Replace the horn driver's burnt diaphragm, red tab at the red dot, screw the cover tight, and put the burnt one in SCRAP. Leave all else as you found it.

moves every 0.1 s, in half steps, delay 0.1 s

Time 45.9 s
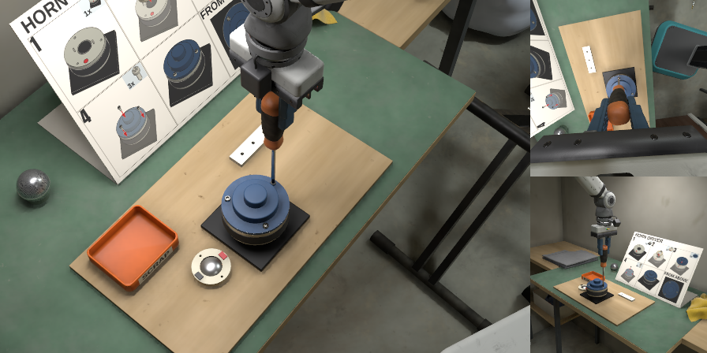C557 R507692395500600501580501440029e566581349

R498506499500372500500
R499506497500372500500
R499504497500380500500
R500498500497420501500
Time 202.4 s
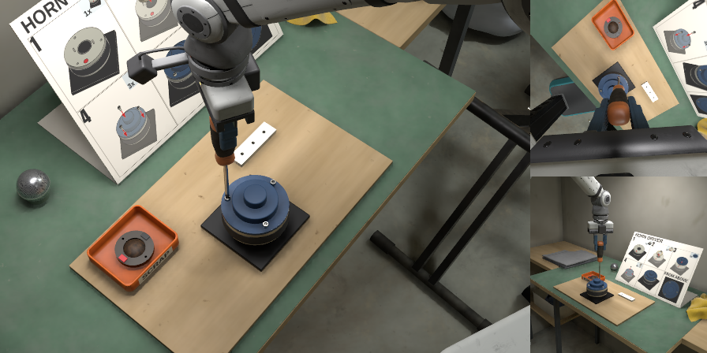C557 R489693390500600500475500597029e557586348

R500496500500580500500
R499490502498528499500
R500488500500460500500
R502492501500408500500
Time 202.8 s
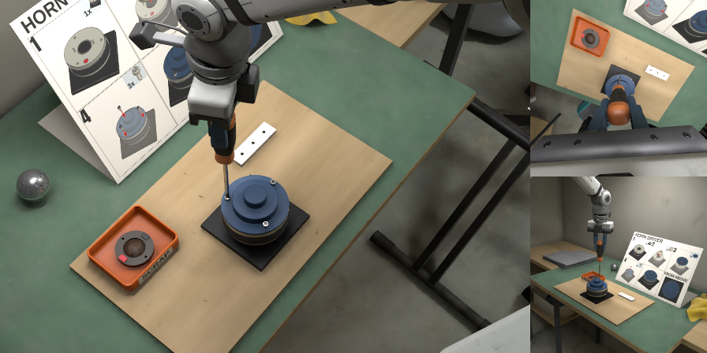C557 R489692390500600499517501599029e557585348

R502498501500380500500
R501500503500374500500
R501500503500374500500
R500498500500374500500
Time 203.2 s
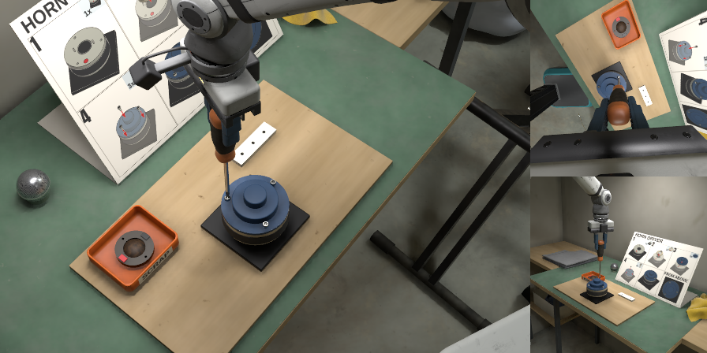C557 R489691390500600499440501580029e558585348

R500498500500374500500
R500500500500374500500
R499500502500374500500
R499498502500374500500
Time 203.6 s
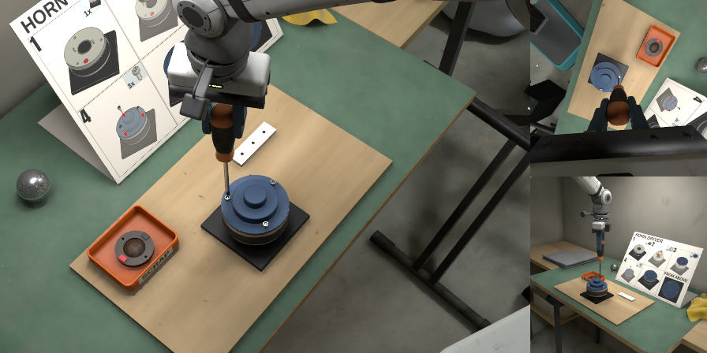C557 R489691389500600500400500506029e558585348

R500498500500374500500
R500498500500376500500
R501500498500376500500
R498500499500374500500
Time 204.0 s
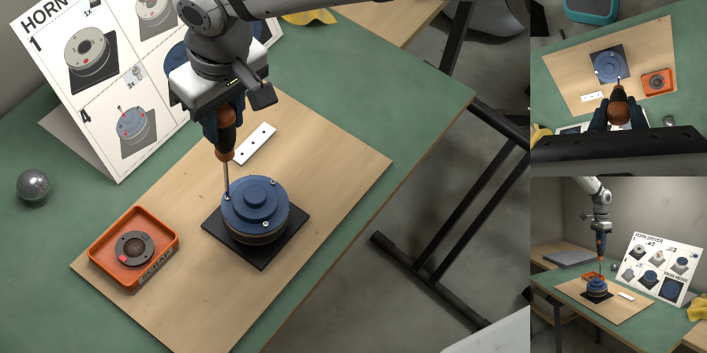C557 R489691389500600500431500428029e558585348

R499500497500374500500
R498500499500374500500
R501500498500374500500
R501500498500374500500
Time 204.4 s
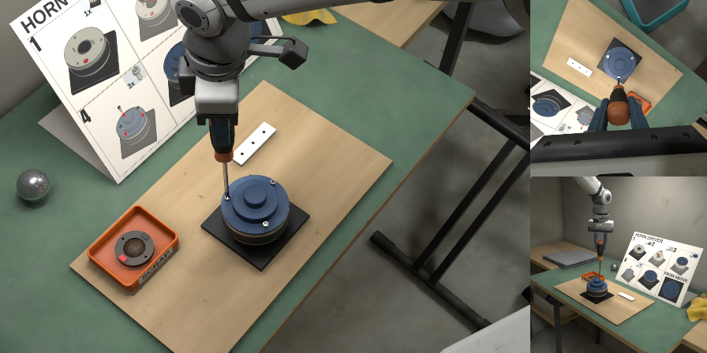C557 R490691388500600500511500401029e557585348

R501500498502374501500
R501500498502374501500
R499500497500374500500
R498502499500382500500
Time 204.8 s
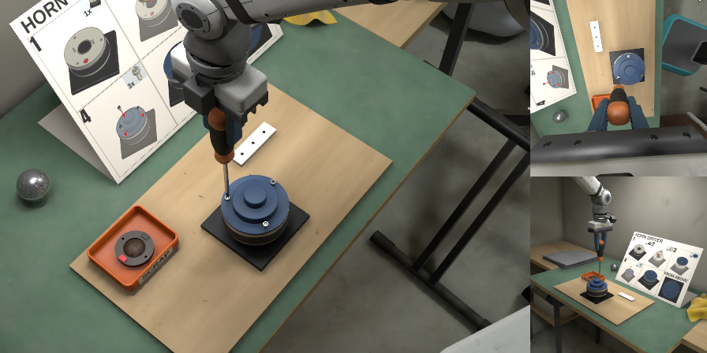C557 R491692389499600500583501444029e558585348

R498504499500422500500
R500506500
R500506500
R502508501500500500500
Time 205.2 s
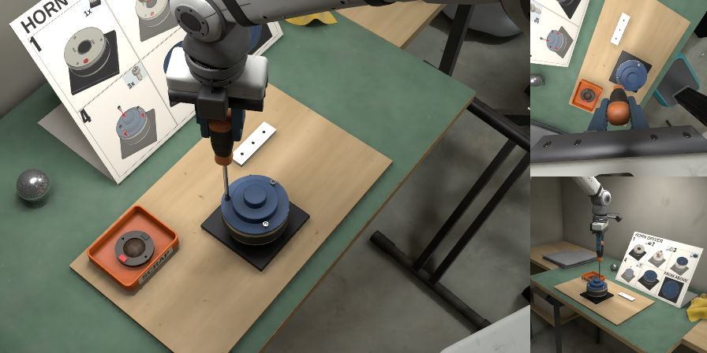C557 R490692389499600500599501486029e557586348

hold
hold
R500506500
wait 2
R500506500500548500500
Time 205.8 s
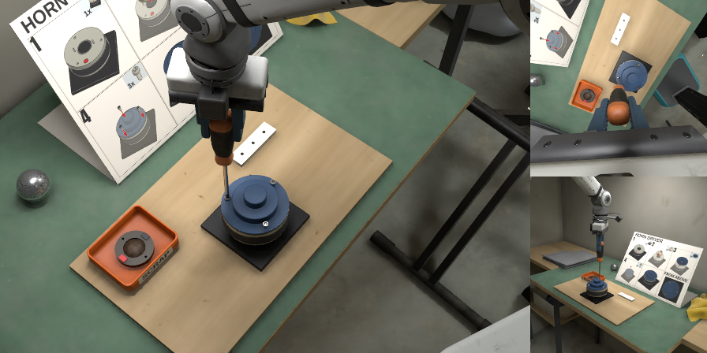C557 R490693389499600500599501486029e557586348

R500506500500596500500
R500506500500624500500
R500506500500628500500
R501506503500628500500
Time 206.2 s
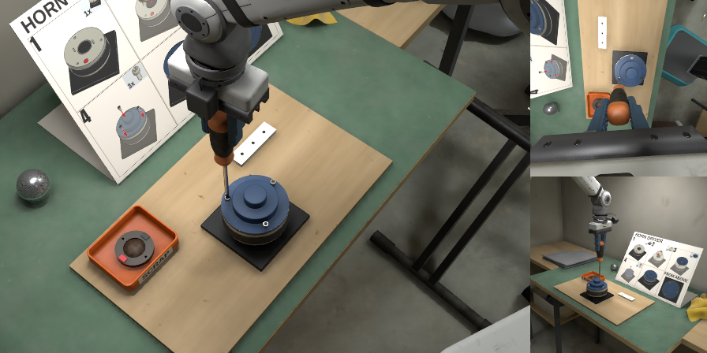C557 R490693389499600500586501448029e557586348

R501506503500628500500
R501506503500628500500
R501506503500628500500
R501506503500628500500
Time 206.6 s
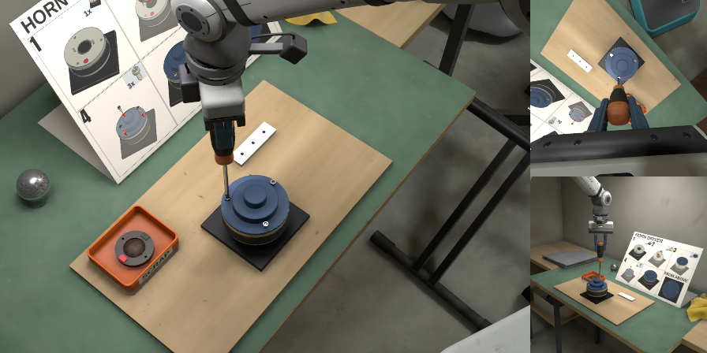C557 R490693388500600500505500400029e557586348

R502506501500628500500
R502506501500628500500
R503506499500628500500
R502506501500628500500
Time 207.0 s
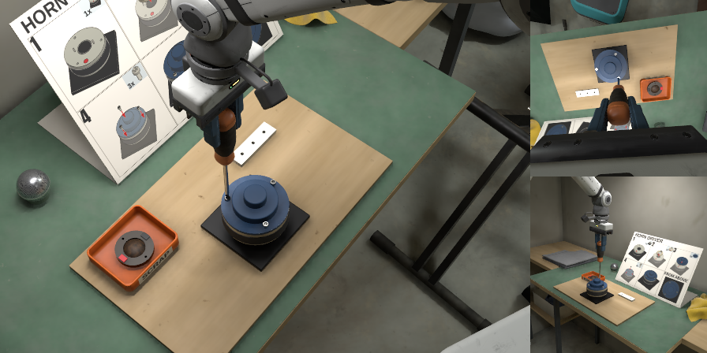C557 R489693388500600500427500432029e557586349

R502506501501628498500
R502506501501628498500
R503506499501628498500
R503506499500626500500
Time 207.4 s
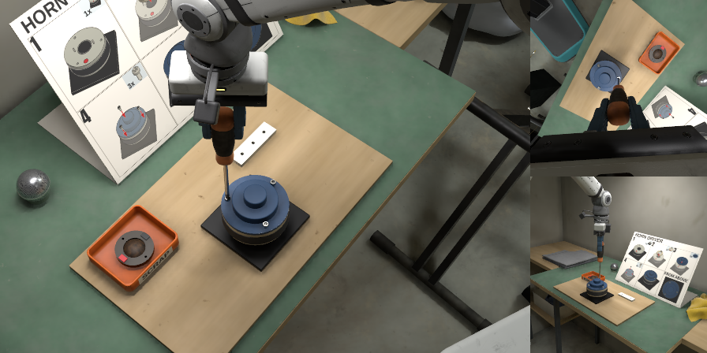C557 R489693389501600499401501512029e557586348

R503506499500626500500
R501506498501628498500
R501504498501628498500
R501504498500628500500
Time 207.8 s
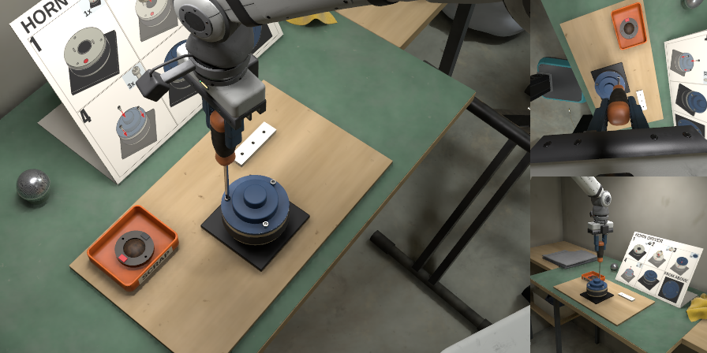C557 R489693390500600499436500577029e557586348

R502504501500620500500
R502496501500582500500
R502488501501530498500
R502488501501460498500
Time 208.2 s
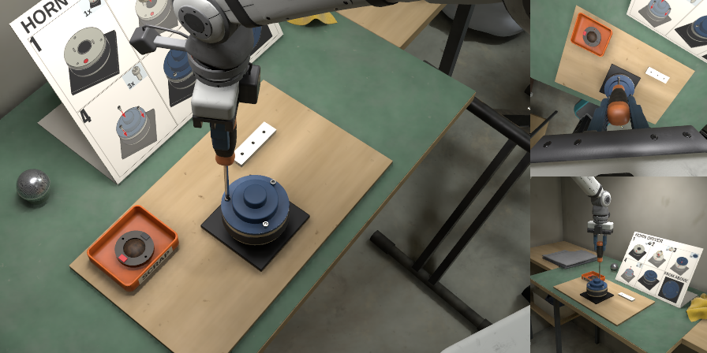C557 R490693390499600499518501598029e557585348

R501492498500406500500
R500498500500378500500
R499500502500374500500
R500500500500374500500
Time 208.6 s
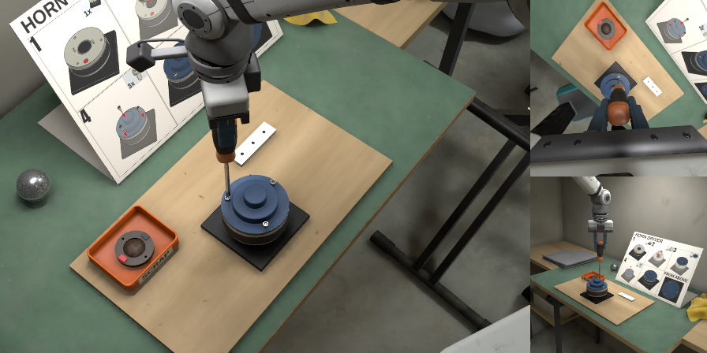C557 R489691390500600500469500595029e558585348

R500500500498376499500
R500498500498376499500
R499500502500374500500
R499500502500374500500
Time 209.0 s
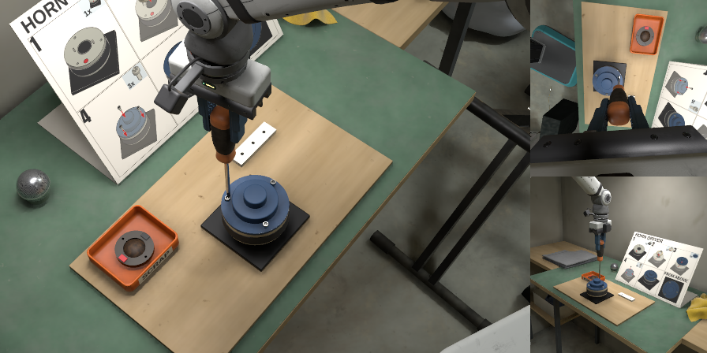C557 R489691389501600500407501538029e558585348

R500500500500374500500
R500498500500374500500
R498500499500374500500
R497500501500374500500
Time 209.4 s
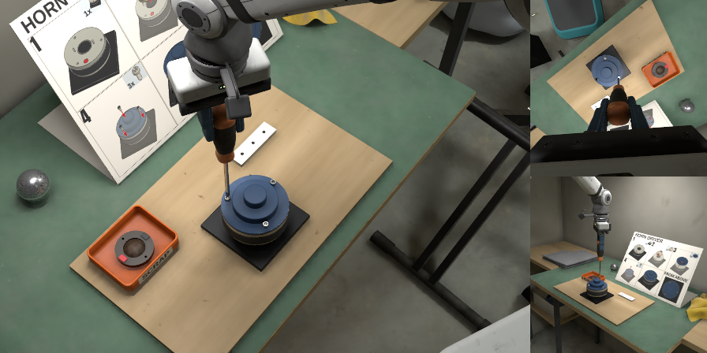C557 R489691389501600500412501453029e558585348

R497500501500374500500
R500498500500374500500
R501498498500376500500
R501498498500376500500
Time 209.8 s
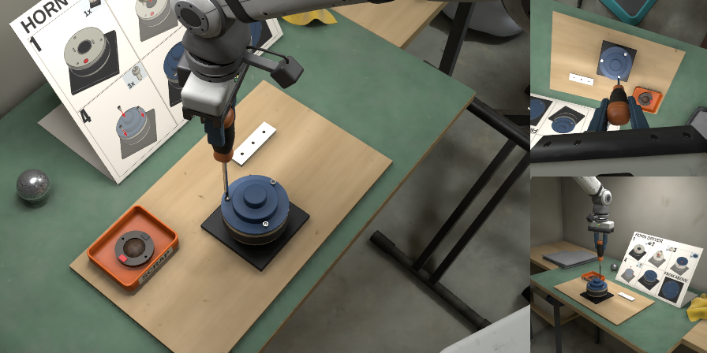C557 R489691388500600500479500402029e557585348

R498500499500374500500
R499500497500374500500
R501500498500374500500
R501500498500374500500
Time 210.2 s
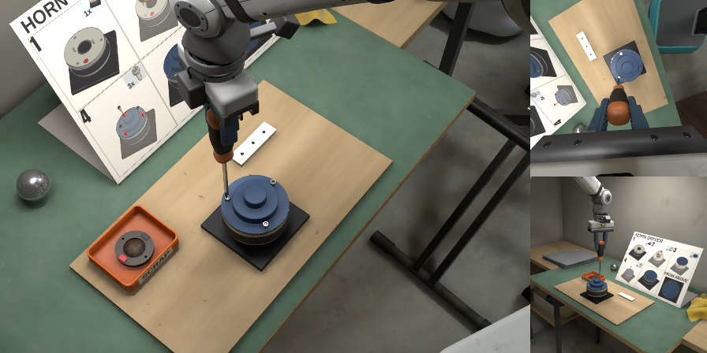C557 R490691389500600500552500414029e557585348

R501502498500382500500
R501504498500422500500
R501506498
R500508500
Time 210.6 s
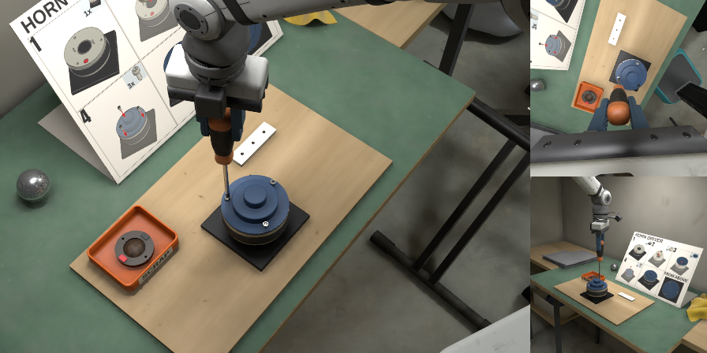C557 R490692389500600500599500484029e557586348

R500510500500500500500
hold
hold
R500506500500548500500
